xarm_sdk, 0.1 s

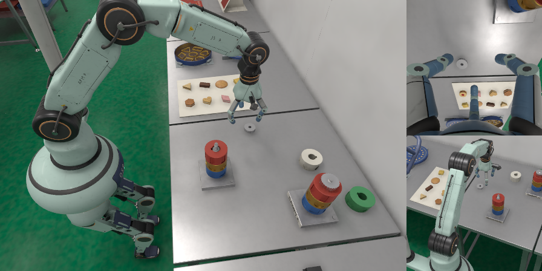R 562 32 164, -1 0 -100, -85 53 0, 86, tips 0 -51 146, 44 26 147, -44 26 147. Base. Camera 365 -561 760, 5 65 -76, 99 -12 -4
arm.set_servo_cartesian([562.1, 32.1, 164.5, 179.8, -0.4, -121.9])
arm.set_gripper_position(516)
arm.move_thumb(0.0, -51.3, 146.4)
arm.move_index(44.1, 25.7, 146.6)
arm.move_middle(-44.2, 25.6, 146.6)
base.move(0.0, 0.0, 0.0)

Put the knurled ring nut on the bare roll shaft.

arm.set_servo_cartesian([594.4, 67.9, 117.6, 180.1, 0.1, -121.9])
arm.set_gripper_position(492)
arm.move_thumb(0.0, -48.3, 146.4)
arm.move_index(41.6, 23.6, 146.5)
arm.move_middle(-41.7, 23.6, 146.6)
base.move(-0.2, -0.1, 0.0)
